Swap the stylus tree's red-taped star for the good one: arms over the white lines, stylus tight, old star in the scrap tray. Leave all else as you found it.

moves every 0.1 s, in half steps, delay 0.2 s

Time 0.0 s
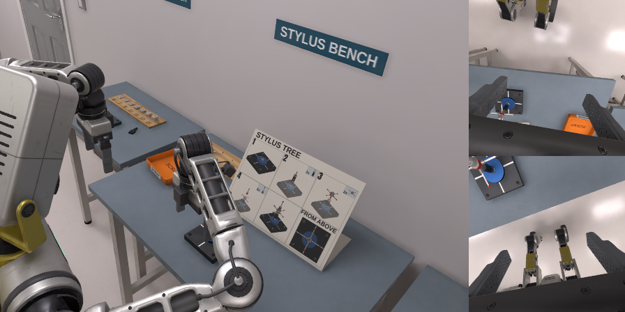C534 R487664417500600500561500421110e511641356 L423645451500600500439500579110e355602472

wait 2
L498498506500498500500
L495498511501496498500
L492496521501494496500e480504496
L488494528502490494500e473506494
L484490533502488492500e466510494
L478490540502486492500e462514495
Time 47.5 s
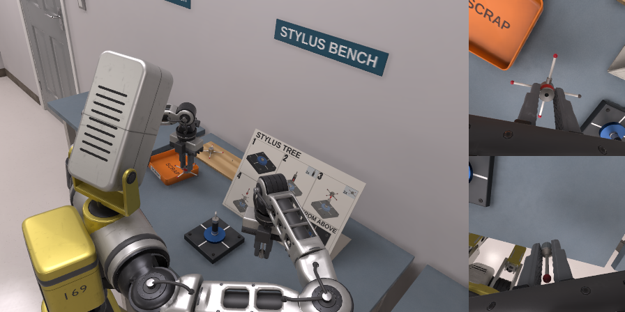C534 R530688416500600500596500473014e548642347 L469704531500600499585499448021e397656523

L460522582500486500500
L466520569502492501500
L470522560502496501500
L472526554
L479530538
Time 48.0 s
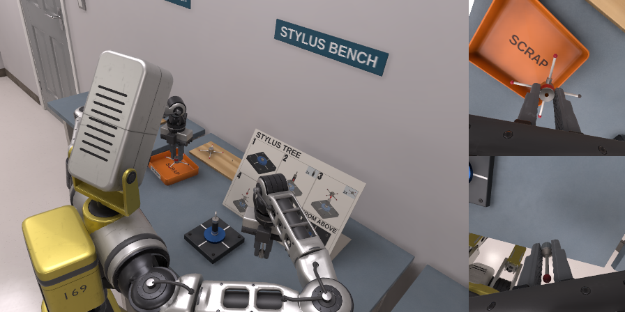C534 R530688416500600500596500473014e548642347 L459710553500600500590500457021e394657522

L490530520
L496520507
hold
hold
L500498500
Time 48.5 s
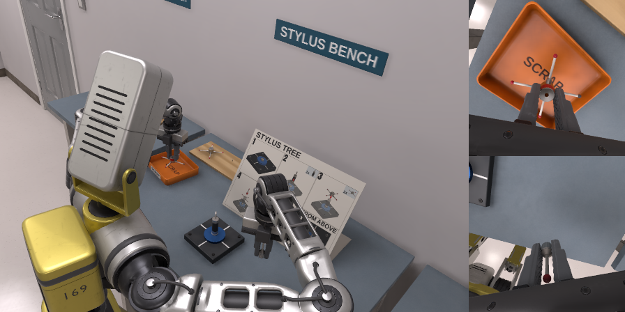C534 R530688416500600500596500473014e548642347 L455717560500600500591500458021e394659522

hold
hold
L501512504
L499526510
L498538508
L499540504
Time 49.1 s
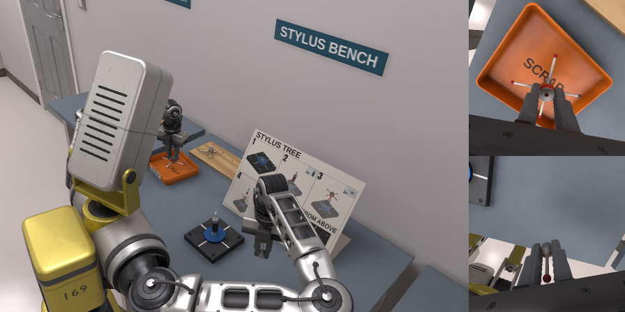C534 R530688416500600500596500473014e548642347 L455720561500600500591500458021e395659522

L502532501
L502522499
hold
L500502500500500500524
hold
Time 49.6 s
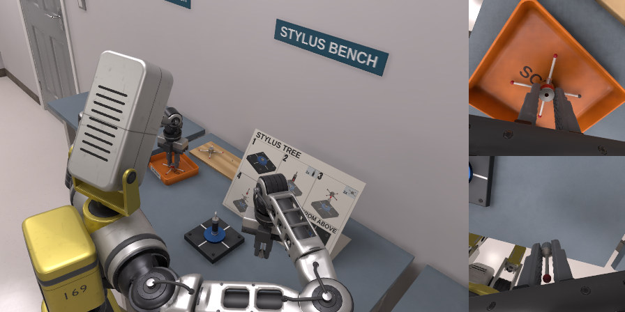C534 R530688416500600500596500473014e548642347 L455727561500600500591500458021e396661522

L500500500
hold
L500498500
L498484499
L500468500
L507456506
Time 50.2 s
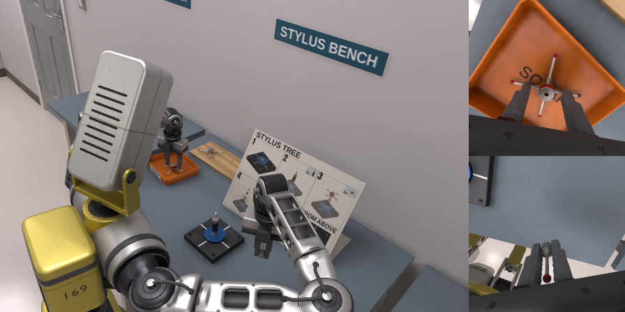C534 R530688416500600500596500473014e548642347 L455726561500600500591500458045e395661522

L517454513
L527466520505496497500
L538478528511490497500
L548484537518484495500e537492509
L558484544524480495500
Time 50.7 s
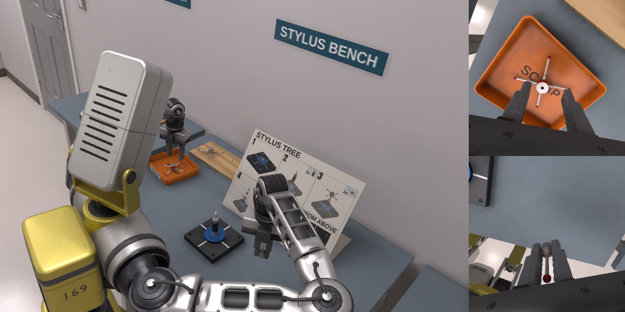C534 R530688416500600500596500473014e548642347 L459716564501600502591500460045e400659523

L563486549527478493500
L567490550527478493500
L561492549527478493500
L554492545527478493500
L547494538527480493500
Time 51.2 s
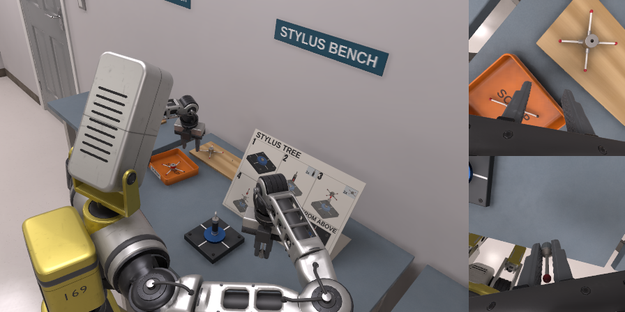C534 R530688416500600500596500473014e548642347 L475713577504597525598502478045e414659524

L543500531523482494500
L543510531514490496500
L544518529
L532524520502500501500
L516528509
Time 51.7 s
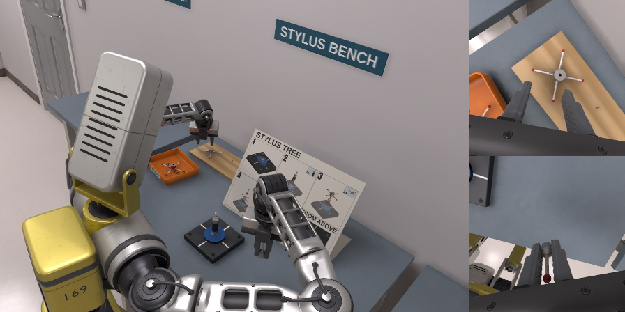C534 R530688416500600500596500473014e548642347 L488713586503591542600500492045e428660523

L505520504
hold
hold
hold
L500510506
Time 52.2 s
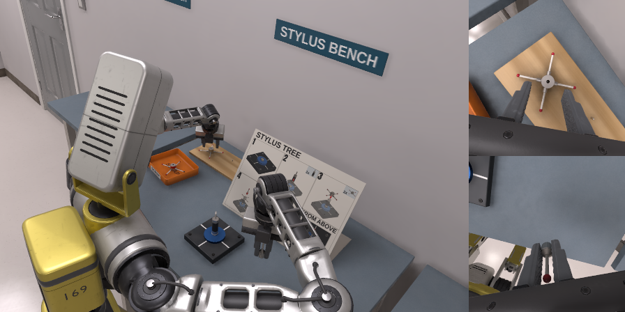C534 R530688416500600500596500473014e548642347 L491718588503591542600500492045e432662522

L501520511500500500491
L502528513
L502530513
L504526509
L502518507
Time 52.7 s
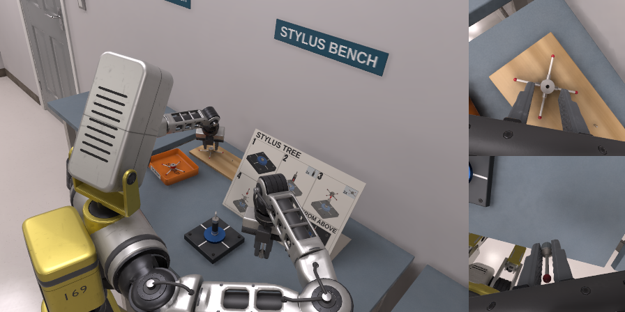C534 R530688416500600500596500473014e548642347 L491723591503591542600500492036e436665520

hold
L499502502
hold
L500500500500500500464
hold
L500500500
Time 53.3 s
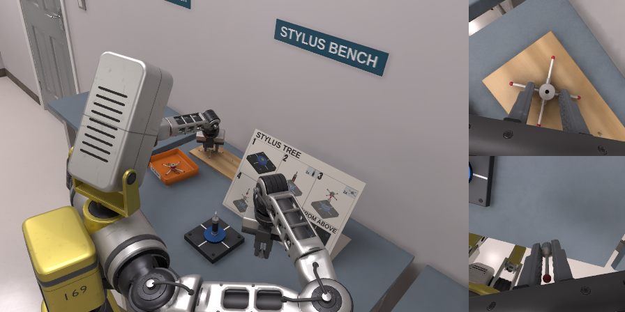C534 R530688416500600500596500473014e548642347 L492725592503591542600500492036e438666519

hold
L500490500
L501474498
L502462486
L501458467
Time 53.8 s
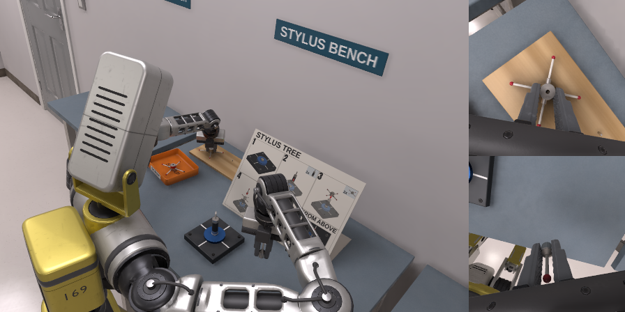C534 R530688416500600500596500473014e548642347 L492724592503591542600500492021e437665520

L501462452
L501472446
L504478441498506499500
L506482437498516499500
L506480427500522500500
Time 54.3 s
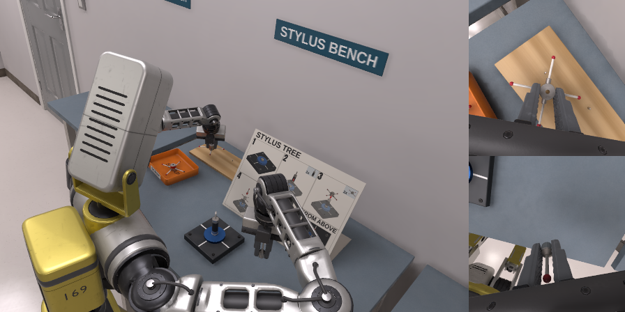C534 R530688416500600500596500473014e548642347 L492715581503590543600500492021e426661523

L507478410500522500500
L506476400498522499500
L508474394498520501500
L508472392498518501500
L511474391500518500500e496484501
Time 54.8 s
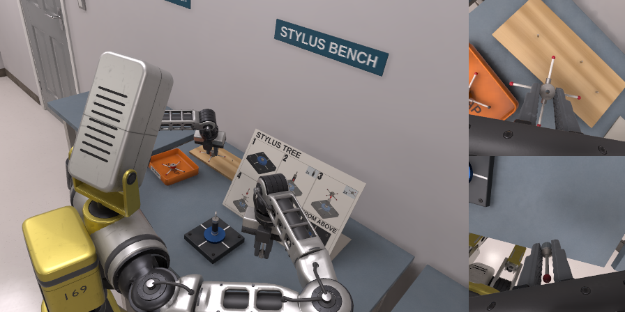C534 R530688416500600500596500473014e548642347 L494709558512590541596500473021e416659524

L510476393500518500500
L510478393498516501500
L508478394498516501500
L506474393500518500500
L506472393500518500500
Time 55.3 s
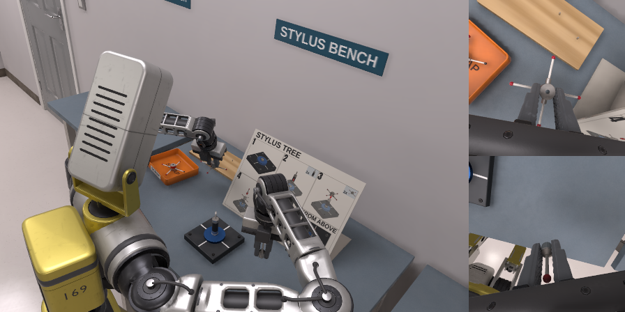C534 R530688416500600500596500473014e548642347 L496702530518591539591500458021e416656524

L509472396498518499500
L511474395498518501500
L510474393499518502500
L508476398500520500500e560478486
L507480410500524500500e549480487
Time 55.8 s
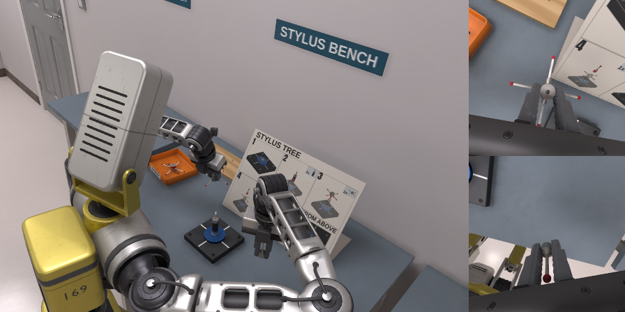C534 R530688416500600500596500473014e548642347 L498695501524591535583500444021e428654523

L505486424500524500500
L504490441498518499500
L504492451
L501494452500504500500e538476482
L502498451e542470479
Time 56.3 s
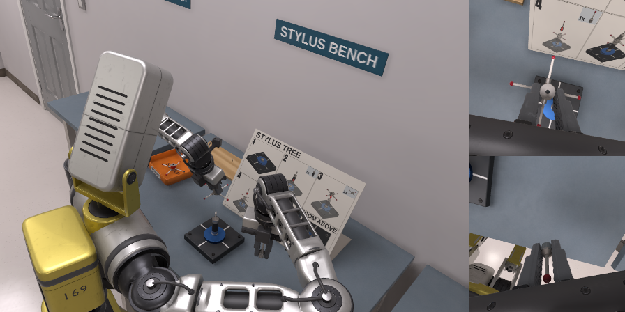C534 R530688416500600500596500473014e548642347 L499691481530590530571500430021e439650520

L502502451e540470478
L501512459e533476480
L501524475e520488487
L501524488e510498495
hold
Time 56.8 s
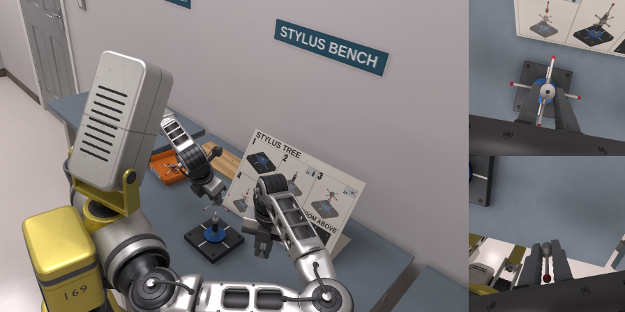C534 R530688416500600500596500473014e548642347 L500692469530590530570500429021e448644515

hold
hold
L498502499
L498508499500498500500
L498510499
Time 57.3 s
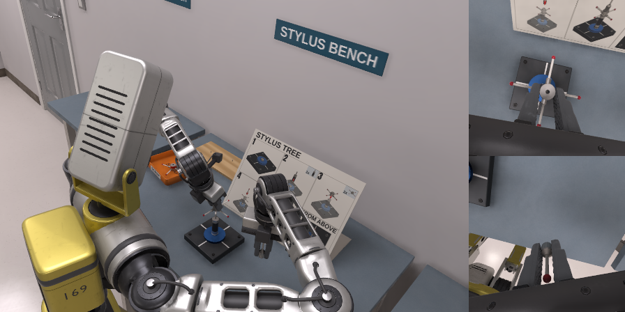C534 R530688416500600500596500473014e548642347 L500694468530590530570500429021e449644515

L500510500
L500512500
L500512500
L500512500
L500512500
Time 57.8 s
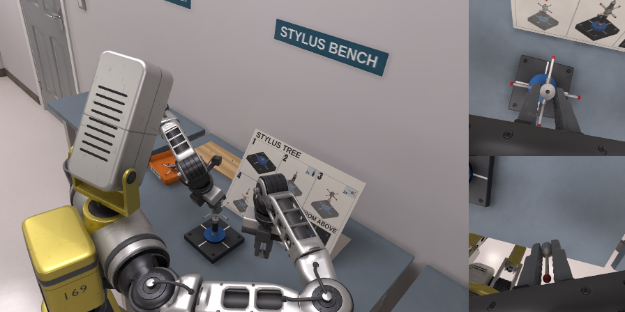C534 R530688416500600500596500473014e548642347 L500697468530590530571500430021e449646515

L500512500
L498510499
L498510499
L500510500
L500512500499500502500
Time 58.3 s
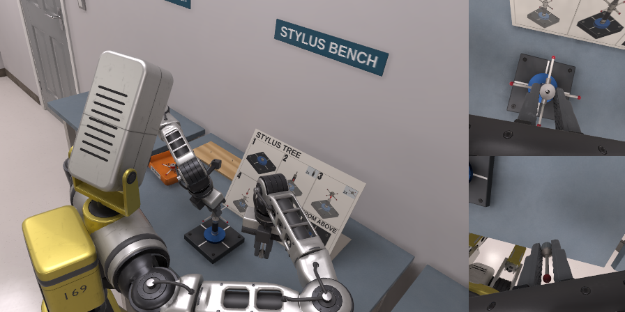C534 R531688416500600500596500473014e548642347 L500700468530590530571500430021e449648515

L500512500
L498510499
L498510499
L498508499
hold
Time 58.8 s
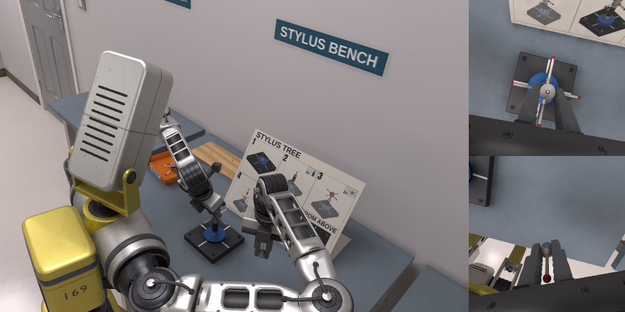C534 R530688416500600500596500473014e548642347 L500703468530590530571500429021e450649515

hold
L498500499500500500521
hold
hold
hold
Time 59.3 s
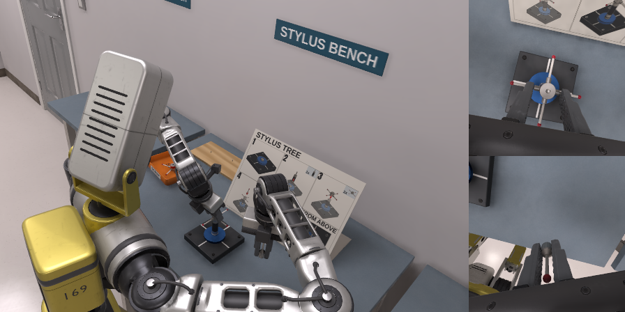C534 R530688416500600500596500473014e548642347 L499704467530590530571500429042e450650515

R499500504 L500498500
R489500518500498500500 L500484500
R477500535500496500500 L499466504
R466500559500492500500 L488450519
R457498579500490500500 L476444539498500501500
R447496591500488500500 L462454560491500508500
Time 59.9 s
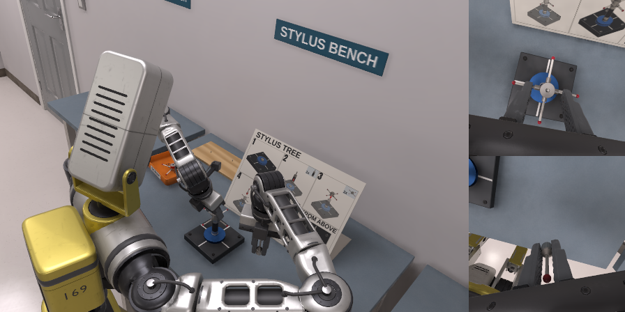C534 R527688421500600500597500475014e549641355 L499699468530590530571500429042e447646516

R442496594500486500500e482484607 L452472572485500516500
R444498594501486498500 L450486579482500518500
R446498595502486499500 L451492584483500516500
R445500590502486501500 L449492585485500516500
R447502585502484501500 L447490583485500516500
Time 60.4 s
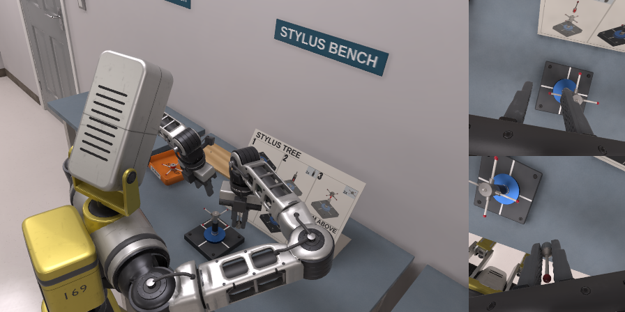C534 R513687446501600499599499486014e543638384 L488690486520596520571500429042e421646524

R457506571502488501500 L445490582485500515500
R467510557502494501500 L445488582487500515500
R476524539 L451488576487500515500
R484536527500498500500 L458488567488500513500
R492540514 L469492551491500510500e476498495
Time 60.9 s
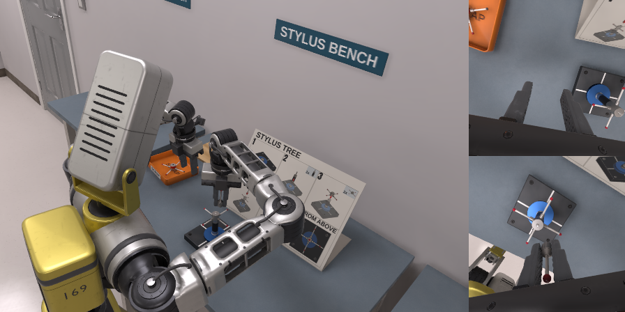C534 R501689465500600500600500496014e534640402 L473687508507600506571500429042e401649523

R496534505 L477494535496500507500e487492496
R500520500 L489496518
hold
L500500500500500500500
hold
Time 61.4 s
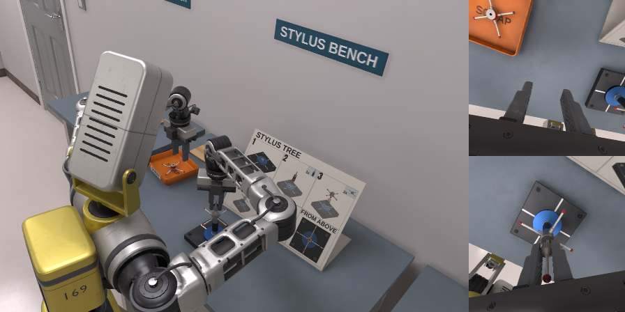C534 R500697468500600500600500497014e533643404 L467685518500600500571500429042e397649522

hold
R500506500
R500512500
R500514500
R502512499
hold
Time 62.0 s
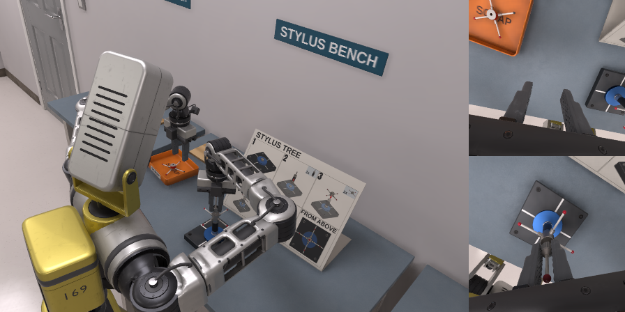C534 R499699468500600500600500497014e533644404 L467685518500600500571500429042e397649522

R500504500500508500500
R498502499500546500500
R499500498500586500500e498486499
R499500498500604500500
R499500498500608500500
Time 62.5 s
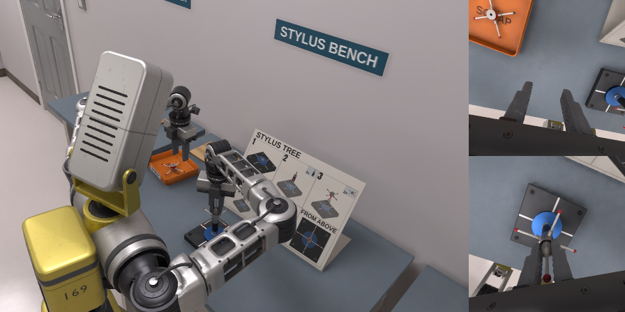C534 R500700468500600500594500465014e533644404 L467685518500600500571500429042e397649522

R499500498499610502500
R498500499499610502500
R498500499500610500500
R498500499500610500500
R498500499500608500500
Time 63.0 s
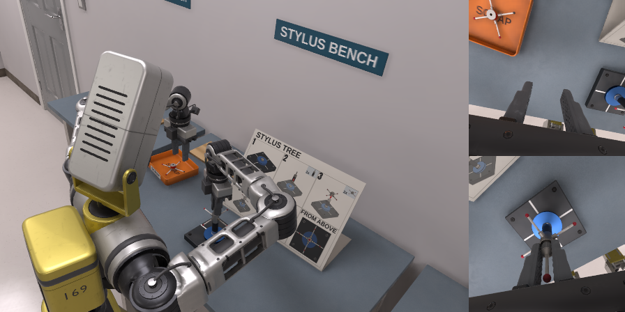C534 R500700468501600500520500402014e533641404 L467685518500600500571500429042e397649522

R498500499502608501500e496482501
R498500499502610501500
R498500499500610500500
R499500502500610500500
R499500502502610501500
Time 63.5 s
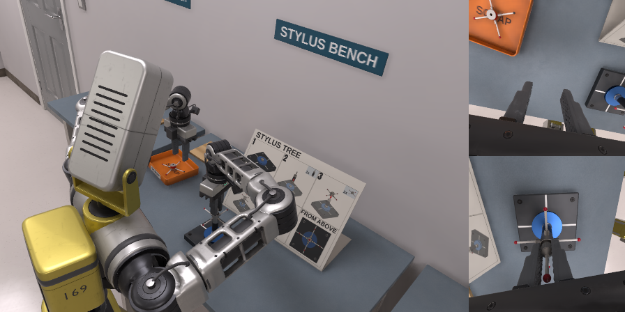C534 R500700468500600500428500431014e532637404 L467685518500600500571500429042e397648522

R499500502502608501500
R499500502502608501500
R499500502500610500500e492478500
R499500502500610500500
R500500500500610500500
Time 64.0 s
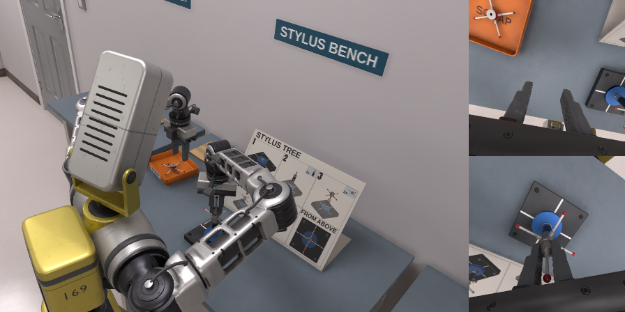C534 R500700468500600500403500525014e530633403 L467685518500600500571500429042e397648522

R502500501500610500500
R502500501500608500500
R502500501500608500500
R502500501500610500500
R500500500501610498500e481470501
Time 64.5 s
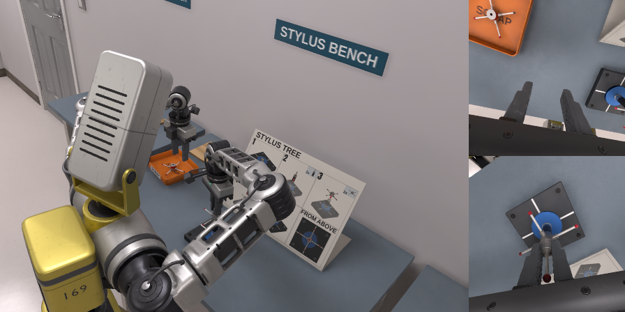C534 R500700468500600500470500595014e528628403 L467685518500600500571500429042e397648522

R500500500500610500500
R500500500500602500500
R500500500500564500500
R500500500500524500500
hold
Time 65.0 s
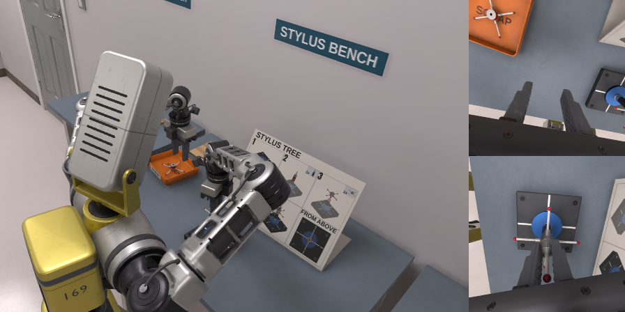C534 R500700468500600500554500584014e524622404 L467685518500600500571500429042e397649522

hold
R500500500500500500514
R500500500500500500510
hold
hold
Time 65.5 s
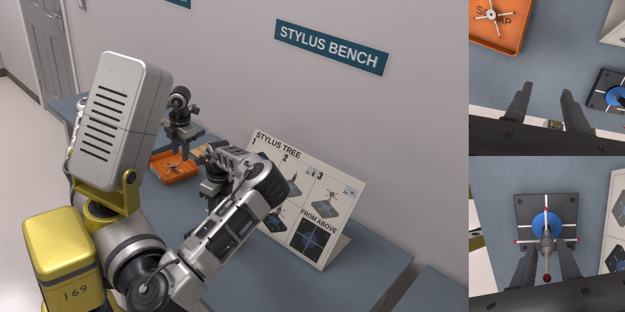C534 R500700468500600500556500583024e524621404 L467685518500600500571500429042e397649522

R500500500500492500500
R500500500500454500500
R500500500500414500500
R501500498500394500500
R500500500500390500500
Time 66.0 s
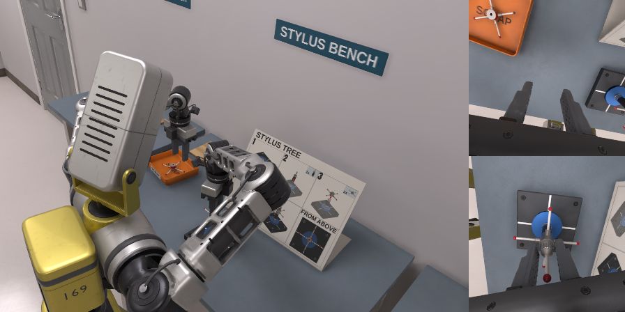C534 R500700468500600500527500596024e525624404 L467685518500600500571500429042e397649522

R500500500500390500500
R500500500501390498500
R500500500501390498500
R500500500500390500500
R500500500500392500500
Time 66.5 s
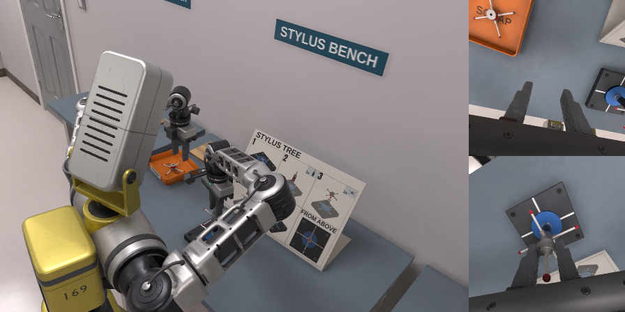C534 R500700468501600500432500573024e529630403 L467685518500600500571500429042e397649522

R500500500500390500500
R500500500500390500500
R502500501500390500500e504510501
R502500501500390500500
R500500500500390500500
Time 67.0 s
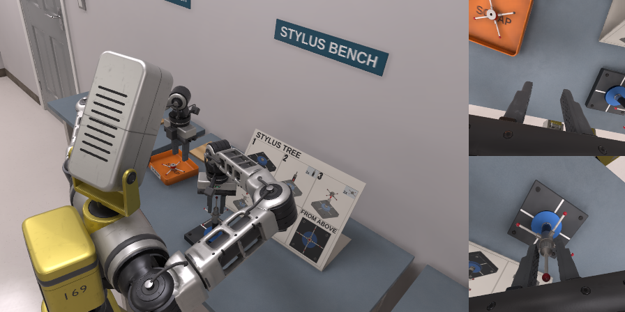C534 R500700468500600500402500480024e531635403 L467685518500600500571500429042e397649522

R500500500500390500500
R500500500500390500500
R500500500500392500500
R500500500500390500500
R500500500501390498500
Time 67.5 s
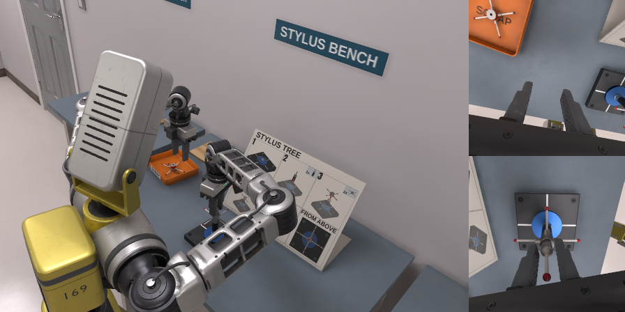C534 R500700468500600500465500406024e532639403 L467685518500600500571500429042e397648522

R500500500501390498500
R500500500498390499500
R500500500498390499500
R500500500500390500500
R498500499500390500500
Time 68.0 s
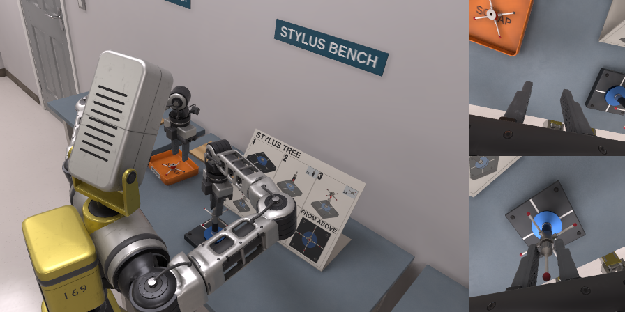C534 R500700468500600500562500421024e533643404 L467685518500600500571500429042e397648522

R500500500500390500500
R500500500500398500500
R500500500500436500500
hold
R500500500500496500500
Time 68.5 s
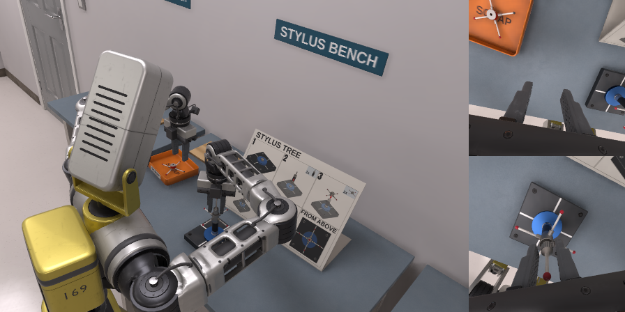C534 R500700468500600500600500498024e533645404 L467685518500600500571500429042e397648522

R500500500500500500475
hold
hold
hold
R500500500500508500500
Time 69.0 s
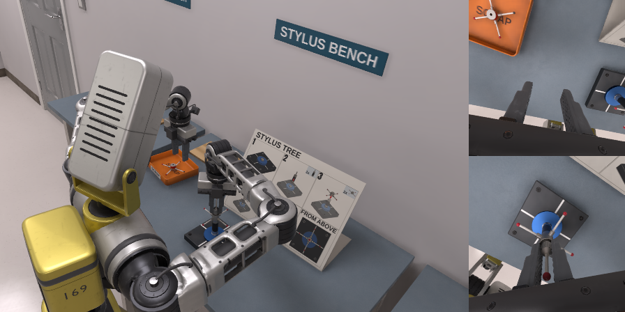C534 R500700468500600500600500499015e533645404 L467685518500600500571500429042e397648522

R500500500500546500500e498488499
R501500498500586500500
R500502500500604500500
R500502500500608500500
R500502500500610500500
